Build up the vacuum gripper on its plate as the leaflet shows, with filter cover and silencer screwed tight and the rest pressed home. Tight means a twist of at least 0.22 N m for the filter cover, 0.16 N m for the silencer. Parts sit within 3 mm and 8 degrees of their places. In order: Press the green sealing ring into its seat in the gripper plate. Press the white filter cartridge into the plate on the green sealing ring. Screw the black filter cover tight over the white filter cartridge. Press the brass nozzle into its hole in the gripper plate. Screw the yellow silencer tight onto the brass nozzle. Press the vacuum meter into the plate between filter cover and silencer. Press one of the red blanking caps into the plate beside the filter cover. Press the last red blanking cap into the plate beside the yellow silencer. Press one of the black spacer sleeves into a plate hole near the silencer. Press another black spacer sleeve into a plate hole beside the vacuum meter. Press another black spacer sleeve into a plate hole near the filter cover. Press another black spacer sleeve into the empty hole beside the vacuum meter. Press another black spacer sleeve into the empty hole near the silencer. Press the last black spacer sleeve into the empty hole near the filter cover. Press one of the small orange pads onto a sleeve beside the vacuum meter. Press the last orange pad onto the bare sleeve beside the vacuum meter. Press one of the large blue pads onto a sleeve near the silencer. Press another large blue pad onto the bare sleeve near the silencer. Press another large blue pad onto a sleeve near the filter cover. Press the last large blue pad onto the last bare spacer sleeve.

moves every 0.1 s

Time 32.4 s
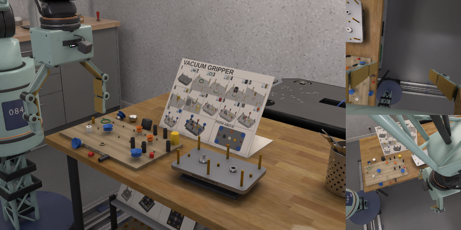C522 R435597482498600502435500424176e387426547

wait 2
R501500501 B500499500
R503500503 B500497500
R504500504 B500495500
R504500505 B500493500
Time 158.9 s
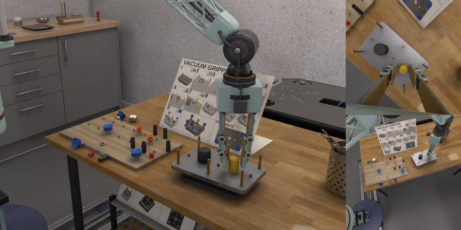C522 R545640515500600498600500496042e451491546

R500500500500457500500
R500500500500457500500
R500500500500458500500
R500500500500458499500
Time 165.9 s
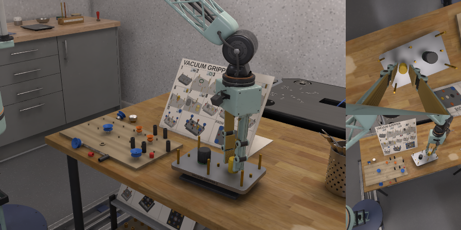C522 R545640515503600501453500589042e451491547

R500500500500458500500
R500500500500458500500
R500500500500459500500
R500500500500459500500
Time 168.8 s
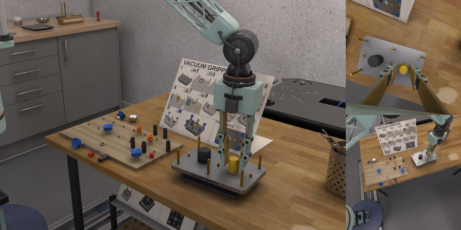C522 R545640515499600498589500454042e451491547

hold
hold
hold
hold
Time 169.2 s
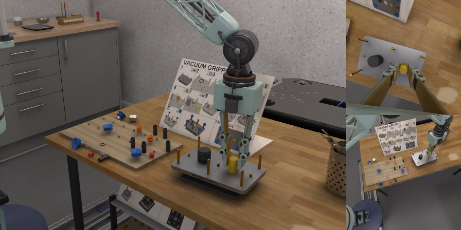C522 R545640515499600498588500453030e451491547

hold
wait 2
R500500500500515500500
R500501500500531500500
R500501500500538500500
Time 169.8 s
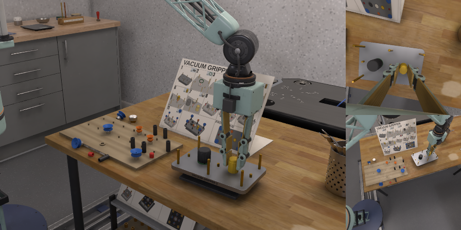C522 R545640515499600498577500436030e451491547

R500501500500538500500
R500501500500538500500
R499501500500538500500
R499501500500538500500
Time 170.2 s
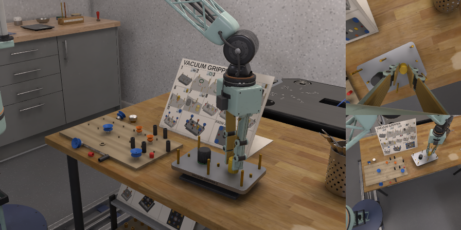C522 R545640515498600499531500405030e451491547

R499501500500538500500
R499501500500538500500
R500501500500539500500
R500501500501539500500
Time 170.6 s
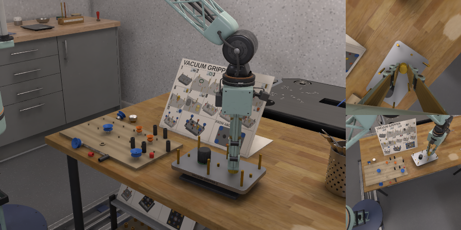C522 R545640514498600500476500403030e451491547

R500501500501536500500
R500501500500523500500
R500501500500510500500
hold
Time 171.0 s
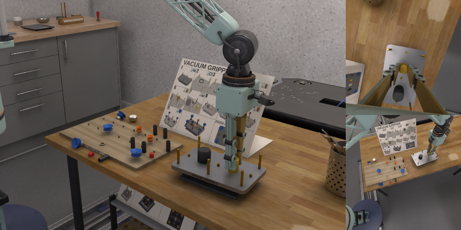C522 R545640514498600501446500416031e451491547

hold
R500501500500505500500
R500501500500509500500
R500501500500511500500
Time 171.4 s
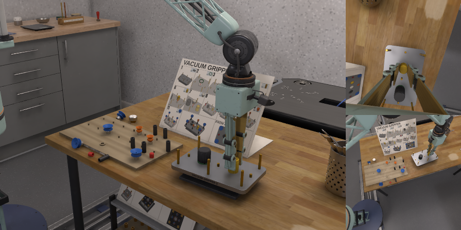C522 R545640514498600501440500420031e451491547

R500501500500511500500
R500501500500507500500
R500500500500503500500
hold
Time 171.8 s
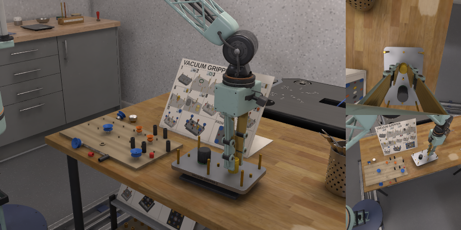C522 R545640514498600502433500426030e451491547

hold
R500500500500510500500
R500500500500520500500
R500500500500525500500
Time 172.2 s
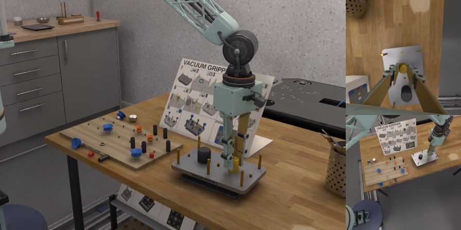C522 R545640514499600502420500439030e451491547

R500500500500523500500
R500500500500515500500
hold
hold
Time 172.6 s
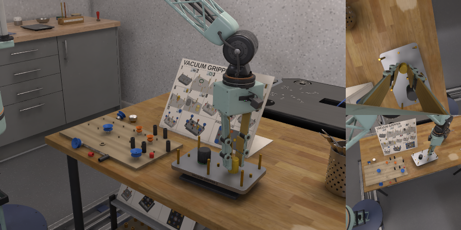C522 R545640515499600502412500453030e451491547

hold
R500500499500510500500
R500500499500520500500
R500500500500525500500
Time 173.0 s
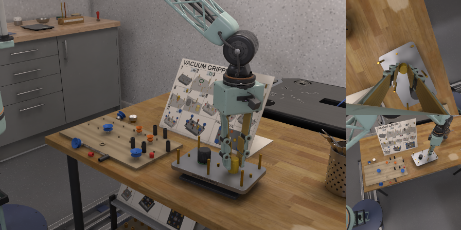C522 R545640514499600502405500470031e451491547

R500500500500523500500
R500500500500515500500
hold
hold
hold
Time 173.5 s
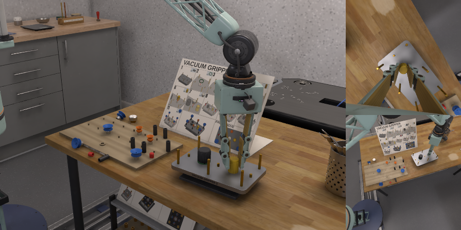C522 R545640514500600502401500487030e451491547

R500500500500510500500
R500501500500520500500
R500501500500525500500
R500501500500523500500
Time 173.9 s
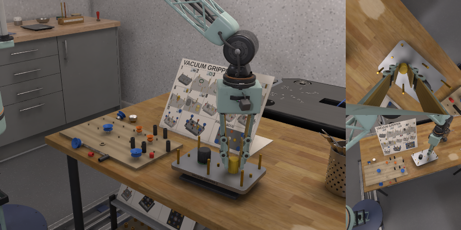C522 R545640514500600502400500508031e451491547

R500500500500515500500
hold
hold
hold
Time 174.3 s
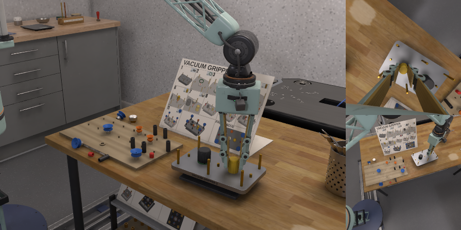C522 R545640514501600502402500521030e451491547

R500500500500504500500
R500500501500507500500
R500500501500509500500
R500500500500509500500
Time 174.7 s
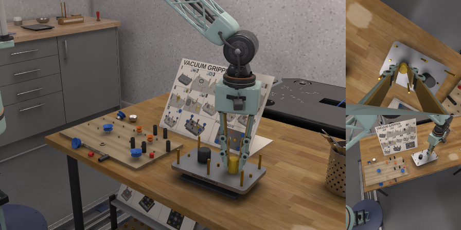C522 R545640515501600502405500530030e451491547

R500500500501508500500
R499500499501507500500
R499500500500505500500
R499500500
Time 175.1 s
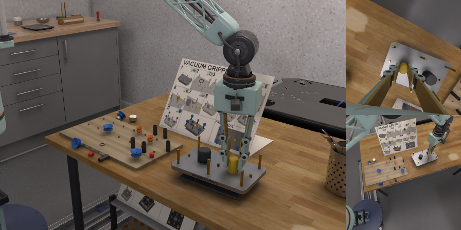C522 R545640514501600503407500538030e451491546

hold
hold
R499500500500502500500
R499500500500503500500
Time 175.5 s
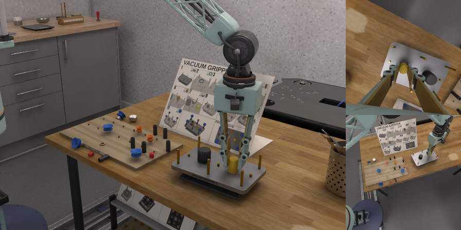C522 R545640515501600502408500539030e451491547

R499500500500503500500
hold
hold
R499500500500502500500
R499500500500504500500
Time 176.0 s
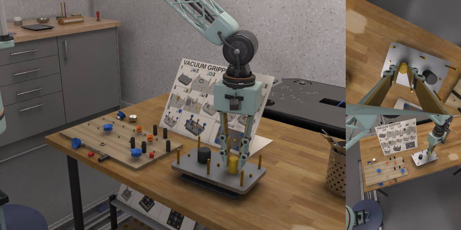C522 R545640515502600502409501541030e451491547

hold
hold
R499500499501503501500
R499500499500504501500
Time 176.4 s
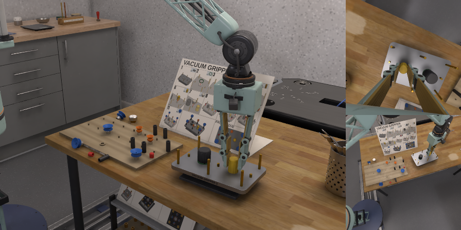C522 R545640515502600502410500543030e451491547

hold
R499500499500502500500
hold
hold
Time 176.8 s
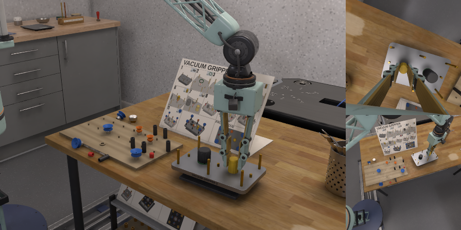C522 R545640515502600503411500545030e451491546

hold
R499500499499501500514
R499500499499501500513
hold
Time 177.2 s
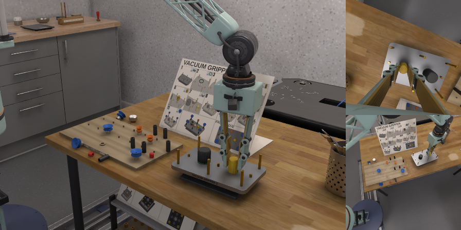C522 R545640514502600502411500546038e451491546

hold
hold
R500498500
R500496500
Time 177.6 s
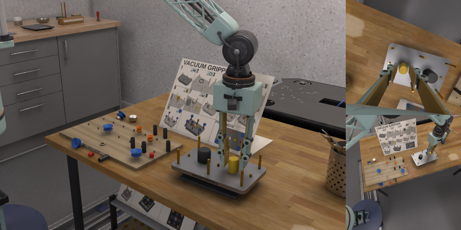C522 R545640514502600502411500546043e451491546

R500491500
R500487500
R500482500
R500479500
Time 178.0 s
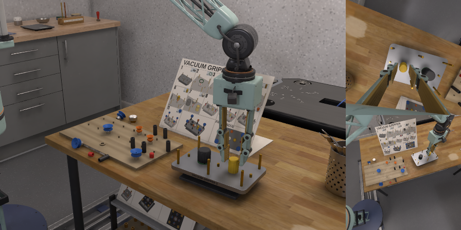C522 R545635514502600502411501546043e450487547

R500482500
R500486500
hold
hold
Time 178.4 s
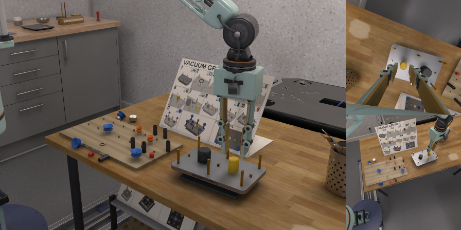C522 R545629514502600502411501546043e449483547

hold
R500500500
hold
R499495501
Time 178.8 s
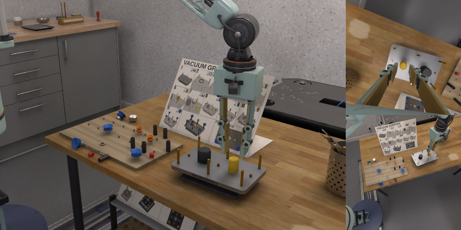C522 R545629514502600502411500546043e449483547

R498491504500499500500
R493485511500496500500
R487483519500492500500
R479484529500488501500
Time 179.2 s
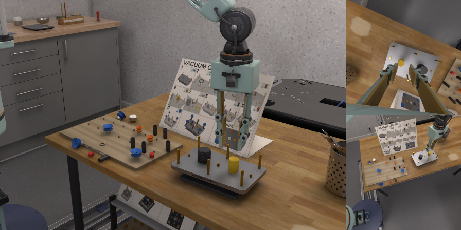C522 R543625517502600502410501543043e447475550

R474489537500485501500
R472497541500484501500
R471500542501483501500
R470503542501482502500
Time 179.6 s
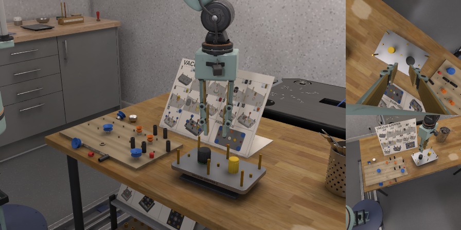C522 R530622534503600502402502519043e443460559

R471503542501482502500
R471503543501482502500
R471503542501483502505
R471504542501483502500
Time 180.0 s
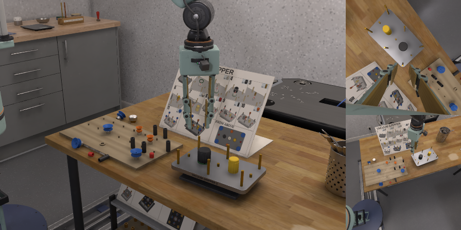C522 R518623552502600502400502493044e440450568

R471504542501482502500
R471503542501482502497
R470503543501482502500
R470504543501483502500
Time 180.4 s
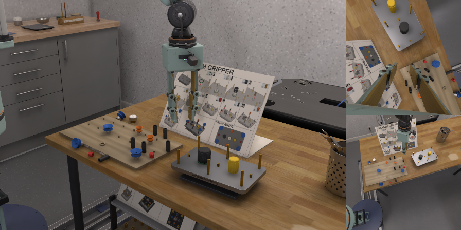C522 R507625567501600502404501471048e437443579

R470504543501483502508
R470503542501482502500
R471504542501482501500
R471504542501482501500
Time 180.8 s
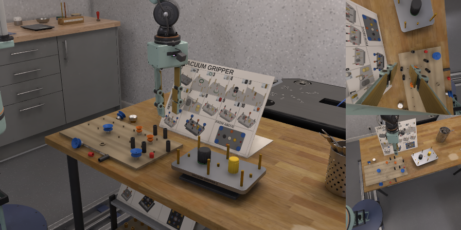C522 R493626587500600502416501445046e435438590

R470504543501482501500
R470504543501483502500
R470504543501483502500
R471503542501482501500
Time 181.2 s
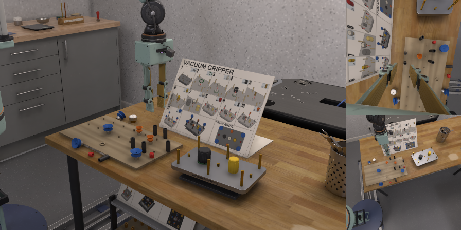C522 R481628604499600501433500426046e433435603

R471503541501482501504
R470503541501483501500
R471504541501483502500
R472506541501485501497
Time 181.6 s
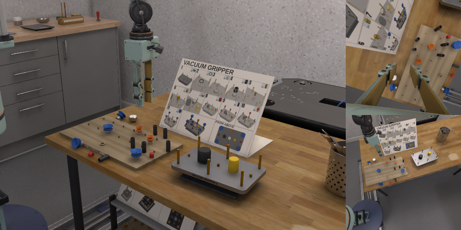C522 R470629619499600501451500413050e430432616

R473510539501488501500
R476516535501493501500
R480519529501497501500
R486524520
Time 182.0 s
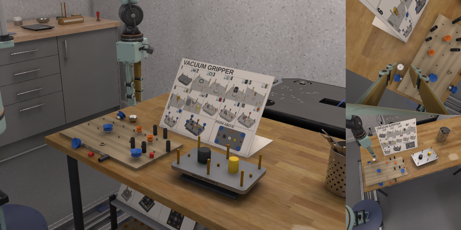C522 R459634635499600500465500406047e430435630

R492526512501500501500
R497527505
R500525501
R500522500
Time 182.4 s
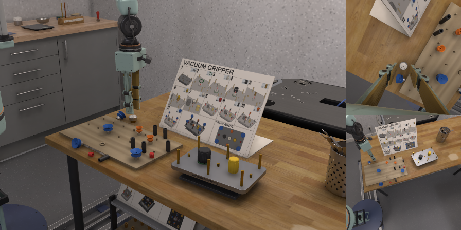C522 R456646639498600501465500406047e435445634

R500518500
R500514500
R500511500
R500508500
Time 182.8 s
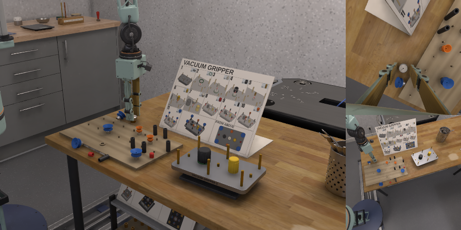C522 R456653639498600501465500406047e439451634

R500505501
R500502500
hold
hold
